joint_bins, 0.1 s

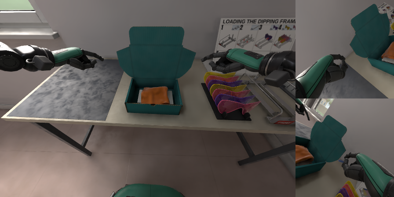R joints 71 87 -55 123 84 -26 7, 555 -232 156, 42 27 -87, 73 46 50, 0, tips 33 78 95, 29 110 121, 5 40 64, -10 38 58, -22 37 54. L joints 27 75 -3 122 75 -46 14, 556 265 152, 35 -23 -91, -85 33 -41, 0, tips 33 -78 95, 29 -110 121, 5 -40 64, -10 -38 58, -22 -38 55. Torso joints 157. Base. Head 3 34. Camera 191 5 392, 67 5 -74, 6 -100 -1

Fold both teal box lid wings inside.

128 123 128 125 117 126 137 0 128 128 128 128 128 128 128 128 128 128 128 128 128 128 128 139 120 118 127 120 126 127 0 128 128 128 128 128 128 128 128 128 128 128 128 128 128 128 128 128 128 128 128 128
